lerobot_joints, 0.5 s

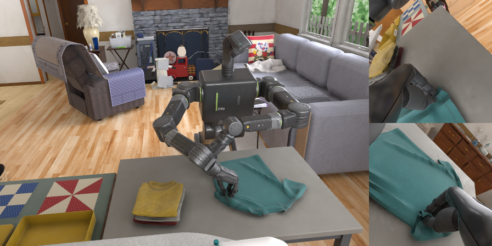R joints 87 25 -71 54 108 -81 -71, 612 -121 819, 0 2 -100, -10 99 2, 0, tips 15 38 126, 23 53 127, 4 51 127, -12 47 122, -27 49 109. L joints 95 7 -91 94 81 -53 7, 423 -157 816, 0 2 -100, -15 99 2, 0, tips 13 -38 125, 18 -52 126, 3 -52 126, -13 -47 121, -28 -49 109. Torso joints 182. Base. Camera 1495 -334 1547, -90 6 -42, 8 100 -4
{"right_j1.pos": 87.2, "right_j2.pos": 24.9, "right_j3.pos": -70.6, "right_j4.pos": 53.9, "right_j5.pos": 108.3, "right_j6.pos": -80.9, "right_j7.pos": -70.7, "right_grip.pos": 0, "right_thumb_x.pos": 15.3, "right_thumb_y.pos": 38.0, "right_thumb_z.pos": 125.7, "right_index_x.pos": 22.7, "right_index_y.pos": 53.5, "right_index_z.pos": 126.5, "right_middle_x.pos": 3.8, "right_middle_y.pos": 51.1, "right_middle_z.pos": 127.4, "right_ring_x.pos": -12.2, "right_ring_y.pos": 46.7, "right_ring_z.pos": 121.6, "right_little_x.pos": -27.3, "right_little_y.pos": 48.7, "right_little_z.pos": 109.5, "left_j1.pos": 94.7, "left_j2.pos": 7.4, "left_j3.pos": -91.4, "left_j4.pos": 94.1, "left_j5.pos": 80.9, "left_j6.pos": -52.6, "left_j7.pos": 6.9, "left_grip.pos": 0, "left_thumb_x.pos": 12.5, "left_thumb_y.pos": -38.4, "left_thumb_z.pos": 125.2, "left_index_x.pos": 17.6, "left_index_y.pos": -51.5, "left_index_z.pos": 125.7, "left_middle_x.pos": 3.3, "left_middle_y.pos": -51.7, "left_middle_z.pos": 125.8, "left_ring_x.pos": -12.8, "left_ring_y.pos": -47.2, "left_ring_z.pos": 121.3, "left_little_x.pos": -27.8, "left_little_y.pos": -48.9, "left_little_z.pos": 109.3, "t1.pos": 181.8, "forward.pos": 0.0, "left.pos": 0.0, "turn_left.pos": 0.0}

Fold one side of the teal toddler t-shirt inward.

{"right_j1.pos": 88.2, "right_j2.pos": 24.7, "right_j3.pos": -70.4, "right_j4.pos": 54.2, "right_j5.pos": 108.0, "right_j6.pos": -81.6, "right_j7.pos": -69.1, "right_grip.pos": 0, "right_thumb_x.pos": 17.1, "right_thumb_y.pos": 64.0, "right_thumb_z.pos": 115.6, "right_index_x.pos": 20.2, "right_index_y.pos": 39.5, "right_index_z.pos": 121.0, "right_middle_x.pos": 4.7, "right_middle_y.pos": 41.2, "right_middle_z.pos": 122.5, "right_ring_x.pos": -12.2, "right_ring_y.pos": 46.6, "right_ring_z.pos": 121.6, "right_little_x.pos": -27.1, "right_little_y.pos": 49.5, "right_little_z.pos": 109.4, "left_j1.pos": 94.6, "left_j2.pos": 8.6, "left_j3.pos": -90.6, "left_j4.pos": 95.2, "left_j5.pos": 81.1, "left_j6.pos": -51.9, "left_j7.pos": 6.7, "left_grip.pos": 0, "left_thumb_x.pos": 17.4, "left_thumb_y.pos": -63.4, "left_thumb_z.pos": 115.5, "left_index_x.pos": 19.3, "left_index_y.pos": -36.6, "left_index_z.pos": 120.0, "left_middle_x.pos": 4.2, "left_middle_y.pos": -46.3, "left_middle_z.pos": 123.2, "left_ring_x.pos": -12.7, "left_ring_y.pos": -46.8, "left_ring_z.pos": 121.1, "left_little_x.pos": -27.7, "left_little_y.pos": -48.9, "left_little_z.pos": 109.3, "t1.pos": 181.6, "forward.pos": 0.0, "left.pos": 0.0, "turn_left.pos": 0.0}
